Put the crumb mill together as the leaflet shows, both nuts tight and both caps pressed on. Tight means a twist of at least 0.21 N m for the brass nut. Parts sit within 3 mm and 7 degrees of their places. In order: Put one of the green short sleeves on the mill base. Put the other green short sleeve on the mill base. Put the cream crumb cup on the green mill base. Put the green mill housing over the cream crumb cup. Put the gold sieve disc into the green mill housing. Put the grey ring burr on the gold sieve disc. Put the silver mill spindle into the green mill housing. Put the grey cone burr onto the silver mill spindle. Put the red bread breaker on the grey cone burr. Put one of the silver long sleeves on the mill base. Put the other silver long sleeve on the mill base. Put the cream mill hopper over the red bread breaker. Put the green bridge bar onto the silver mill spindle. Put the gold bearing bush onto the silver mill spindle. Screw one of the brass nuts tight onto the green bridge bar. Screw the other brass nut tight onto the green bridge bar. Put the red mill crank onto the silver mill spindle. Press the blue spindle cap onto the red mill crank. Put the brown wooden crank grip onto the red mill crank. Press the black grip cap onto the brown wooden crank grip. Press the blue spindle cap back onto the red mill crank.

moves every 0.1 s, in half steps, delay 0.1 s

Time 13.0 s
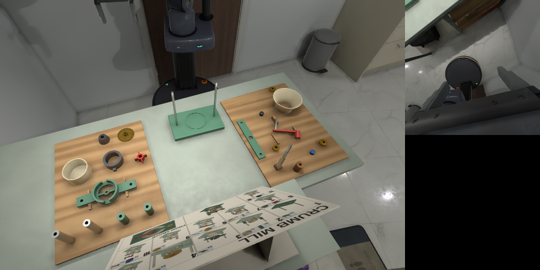C555 R419624474500600500401500488110e464548543

hold
B502498501
B507492504
B514485508
B520478512
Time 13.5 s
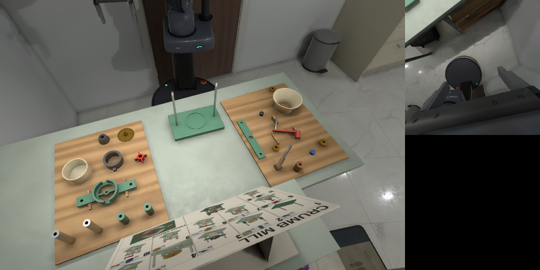C555 R417624470500600500401500487110e461548540

B526471516
B532465519
B537460521
B541456524
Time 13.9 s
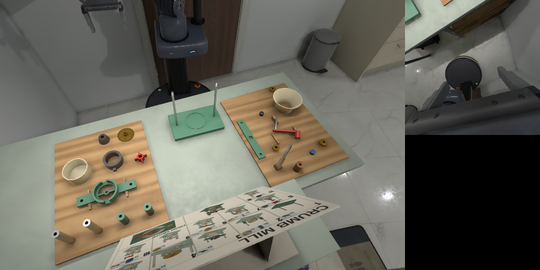C555 R411624455500600500402500482110e453548529

R499500498 B543454525
B545453526
B546451527
B545452527
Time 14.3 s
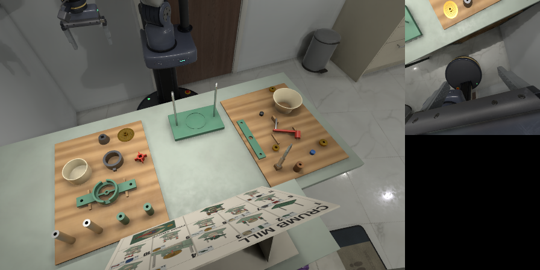C555 R403624428500600500403500475110e439548506

B544453526
B541456524
B537459522
B533464519
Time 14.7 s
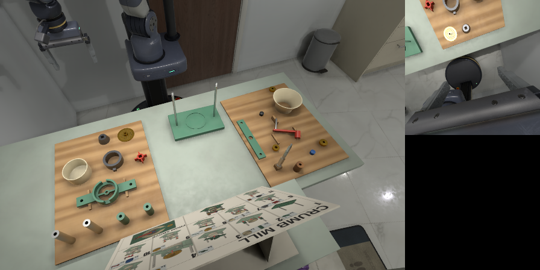C555 R396624401500600500405500467110e427548482

B527471516
B521478512
B514484509
B507491505
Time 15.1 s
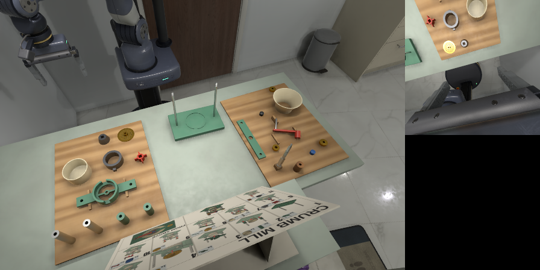C555 R394624386500600500407500463110e420548465

hold
hold
hold
hold
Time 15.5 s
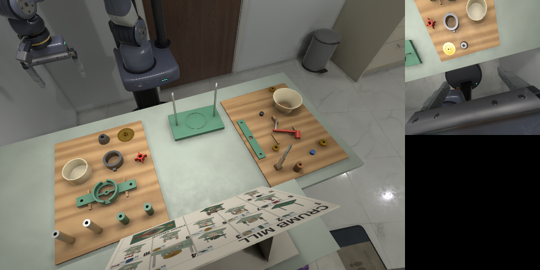C555 R394624384500600500407500463110e419548463

hold
R503500497
R511504491497500500495
R524512476492498499500
R537520463486498499495
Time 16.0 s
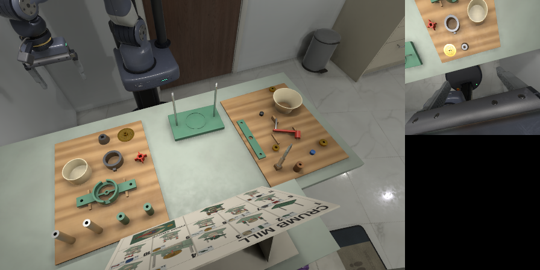C555 R396625382500600497407499462105e419548462

R545522451482500497500
R548522448480500499496
R552524447479500497500
R556526446480500496495
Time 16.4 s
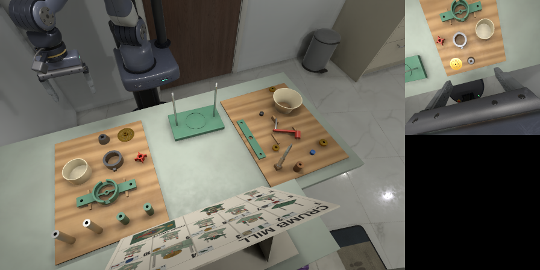C555 R405630372501599485408495462096e420548461

R554526446480500496500
R549526447480500496495
R548526445479502494500
R549526444481504493495
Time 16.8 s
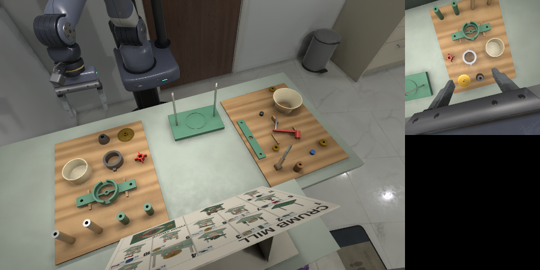C555 R418637358505595469407493464086e422550455

R549524444481504493500
R549526447481504493495
R549526447481504493500
R551524446481504493496
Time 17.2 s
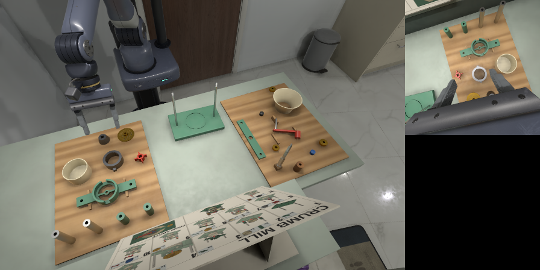C555 R428642347508590458406493467076e424552449

R549524447481504493500
R548526448482504492495
R551526446481506490500
R551524443481506490495
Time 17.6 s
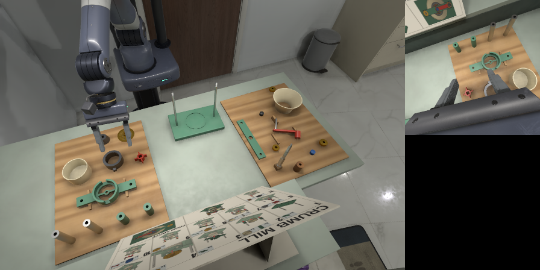C555 R439648335511583446404494472067e427555441

R549524444481506490500
R548522448482508492496
R546522449482508492500
R546524449484506490500
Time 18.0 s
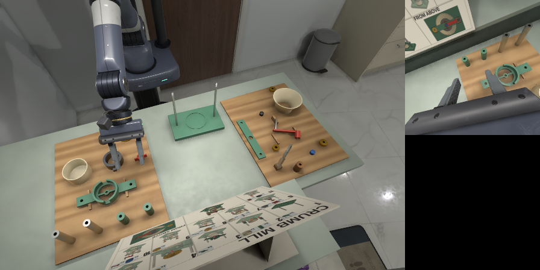C555 R451653323513574434403497478058e432561432

R534528454488504492500
R523534462492504497500
R514540467496502498500
R509542471499500498503
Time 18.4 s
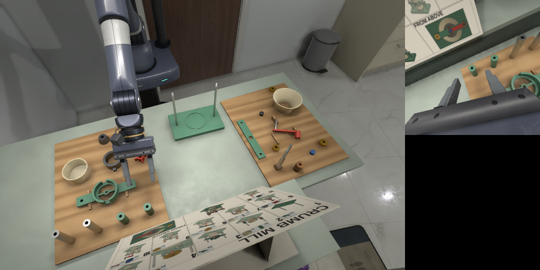C555 R458661313514569428402500481058e436568422

R505540475
R504534480500500500495
R502522487
R500510494
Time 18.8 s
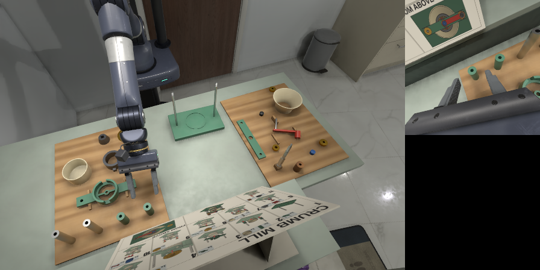C555 R459669308514569429402500481056e438575415

hold
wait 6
R498496504
hold
hold
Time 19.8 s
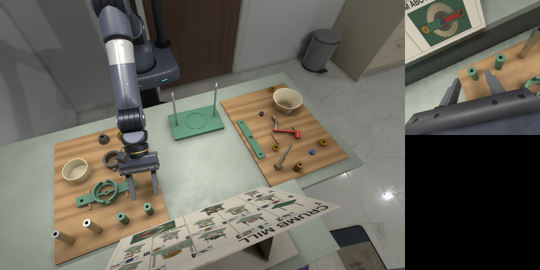C555 R459670307514569429402500481056e438577414

hold
R498500501
R499504498500500500496
R501510492
R503516485498500501493
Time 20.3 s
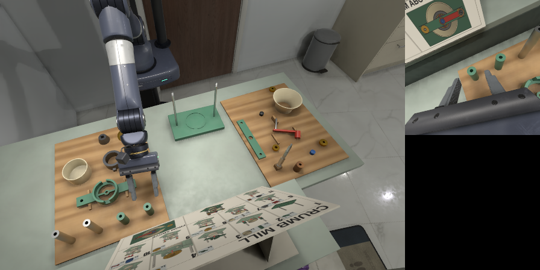C555 R459671306514569429402500481052e438578413

R503520482
R504524480499500498496
R503524479
R501524480500498500496
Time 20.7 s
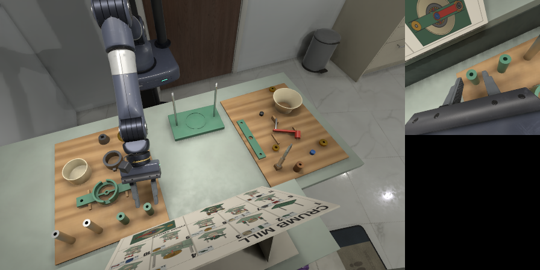C555 R460676302514568428402500481044e439582410

R500522482
R501518483
R502512490
R500504497
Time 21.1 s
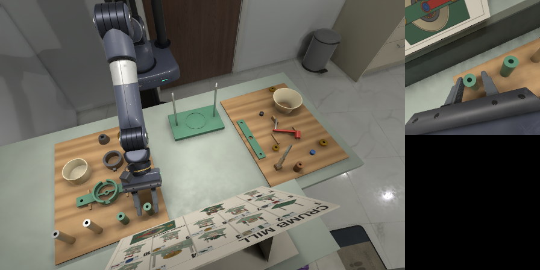C555 R461681298514568428402500480040e439588406

R500500500
hold
hold
hold
R498496501500500500493
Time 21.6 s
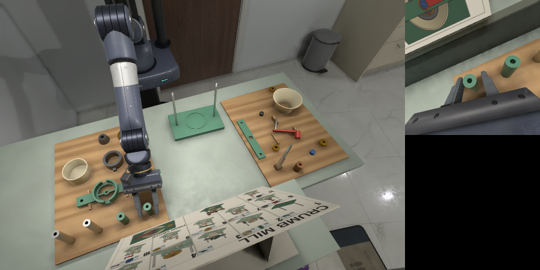C555 R461681298514568428402500480040e440589405

hold
R498498501500500500493
hold
R498498501500500500493
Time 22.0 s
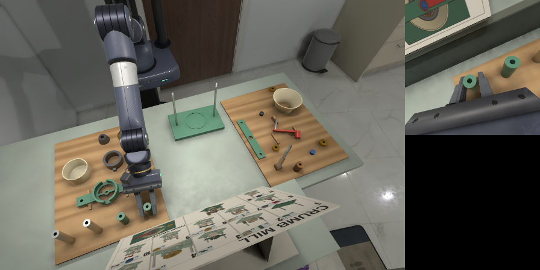C555 R461681298514568428402500480027e439589405

hold
R498498501500500500493
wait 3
R498496501
R497490503
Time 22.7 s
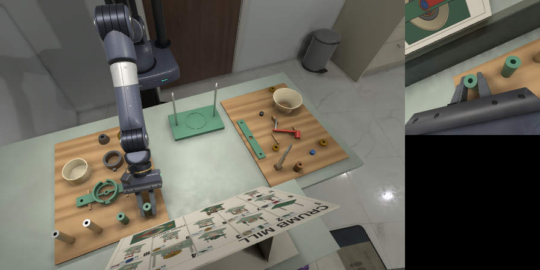C555 R461681298514569429402500480023e440589405

R497476503
R498462504
R500450516
R504440529
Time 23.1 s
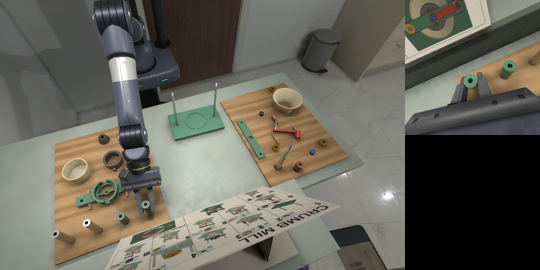C555 R461674299514568428402500480023e439584408

R509432547500498500500
R515426561500496500500
R517426565500496500500
R514428565500496500500
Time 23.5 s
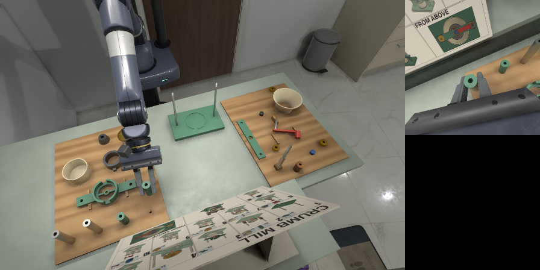C555 R463660309516568428402500478023e439574417

R514426565500496500500
R514424568500496500500
R512422569500494500500
R511424567500494500500
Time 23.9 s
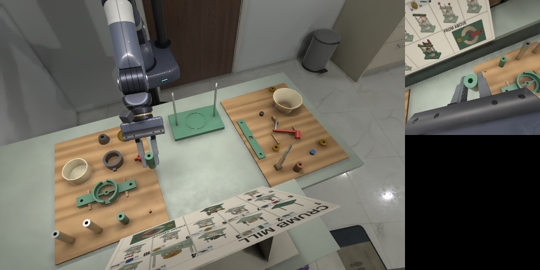C555 R466644324518568429403500475023e437561433

R511432567500494500500
R512442572502494499500
R516460579502494499500
R515478585500492500500
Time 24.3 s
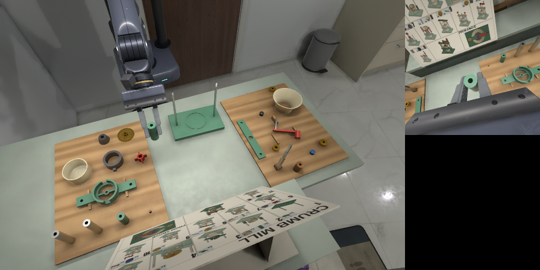C555 R469630339521568430404500471023e434552450

R515490588500490500500
R516494589503490500500
R519494589503490500500
R519494586500490500500
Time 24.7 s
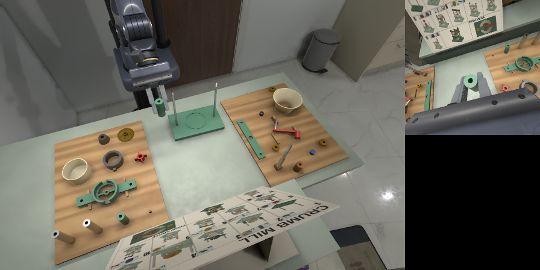C555 R473628359526568432407500464023e431547466

R518496588500488500500
R518496585502486499500
R516500576502488499500
R514504565502490499500
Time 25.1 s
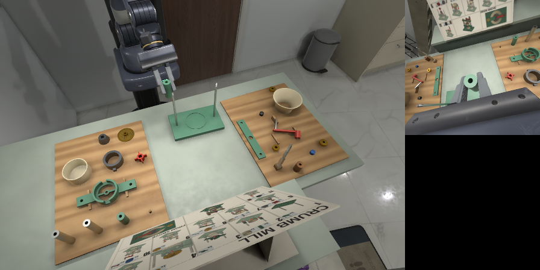C555 R477627378532568434410500456023e425546480

R507510539
R502514514
R500512503501498502500
R500506500
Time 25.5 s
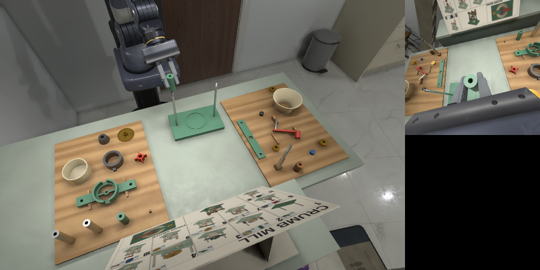C555 R478630385535569436412500453023e422546485

hold
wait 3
R499500498
hold
R499500498
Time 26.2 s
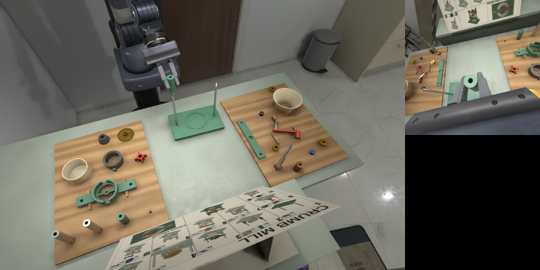C555 R478630385535569436412500453023e422546485

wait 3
R497502500
R497504500
R499504498499498498500
R499506498
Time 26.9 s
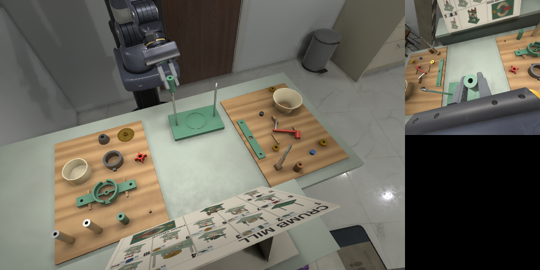C555 R478631385535569436412500453023e423546485

R497508500
R497508500
R500508500
R500510500
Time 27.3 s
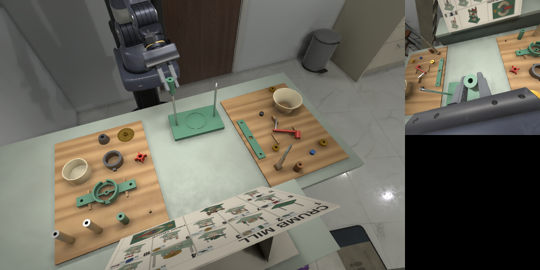C555 R478632384536568436412501452023e423546484

R497510500
R497508500
R500508500
R500508500
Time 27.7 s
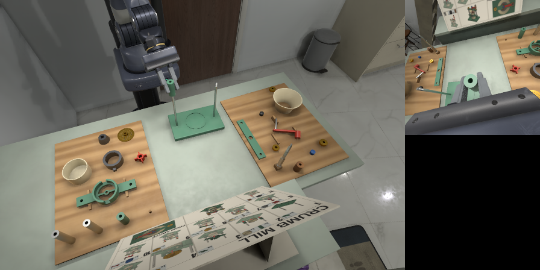C555 R478635384536568436412501452023e424546482

R500508500
hold
R500502500
hold
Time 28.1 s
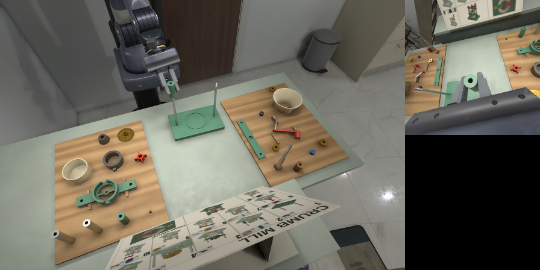C555 R478636384536568436412500452023e425546481

hold
R497504500
R497508500
R498516501
R498526501501500502500
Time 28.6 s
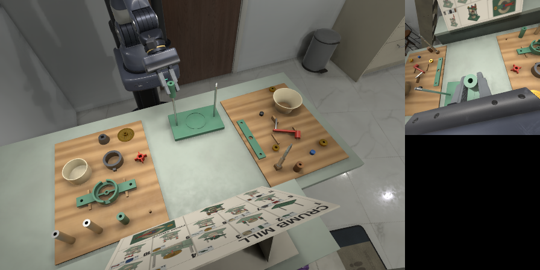C555 R478636384536567435412501452023e425546481

R498538501503500503500
R500538500501500502504
R500534500500500500504
R498540501
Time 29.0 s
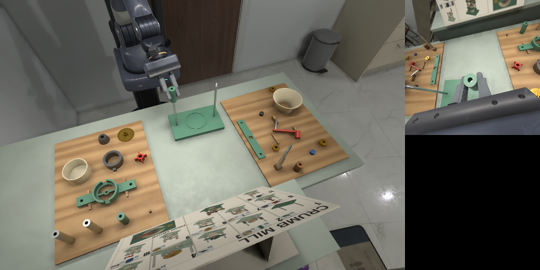C555 R478643385535568436412500452022e427546477

R497534500
R499524498
R500518500
R500518500
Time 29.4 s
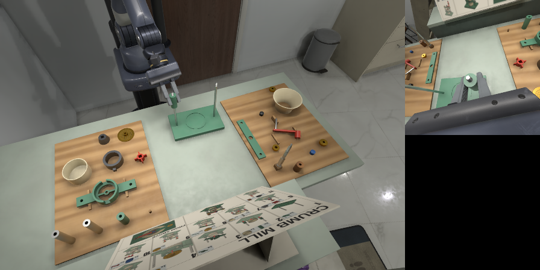C555 R478650385535569436412500452022e430546471

R500518500
R500524500
R500540500
R499552498
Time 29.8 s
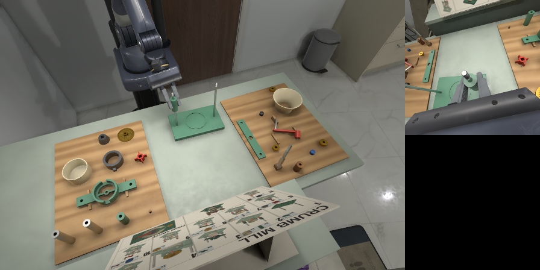C555 R478655385535569436412500452022e432547467

R497558500
R497558500
R498558501501500502500
R498554501
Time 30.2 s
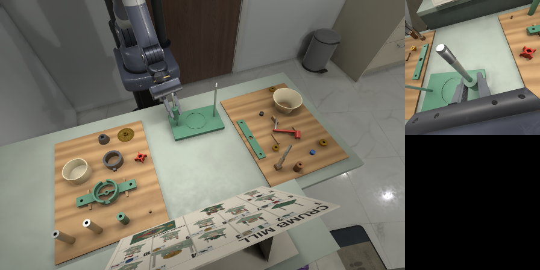C555 R478668385535569436412500452022e439551455

R498542501
R497528500
R497520500
R499512498
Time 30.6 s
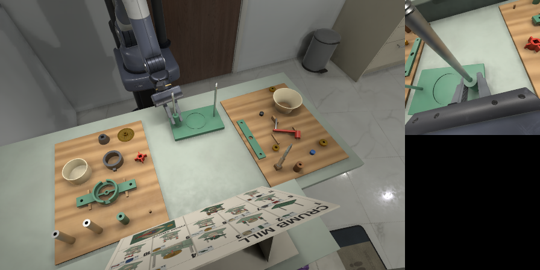C555 R478677385535569437412500452022e445556445

R499506498
R499502498
hold
hold
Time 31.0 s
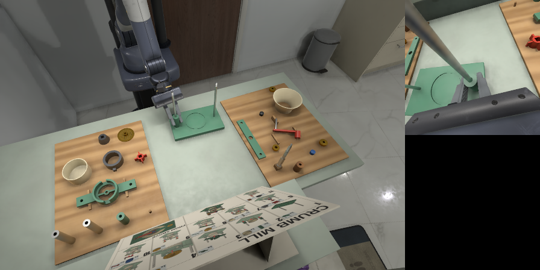C555 R478678385535569437412500452022e446557443

R499500498499500498524
hold
hold
hold
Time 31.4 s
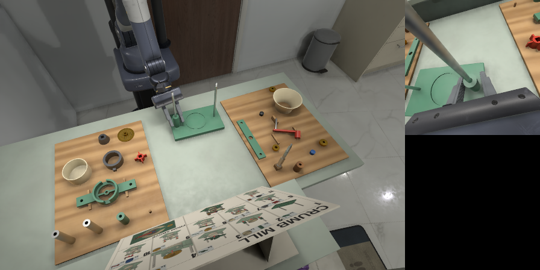C555 R478679384535569436412500452040e446557442

hold
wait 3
R498496504
R497492508
R490482516
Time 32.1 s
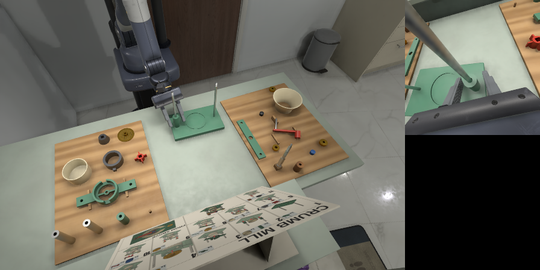C555 R478678385535569436412500452046e446557443

R484472524
R481466533
R480464535
R477462528500504500500
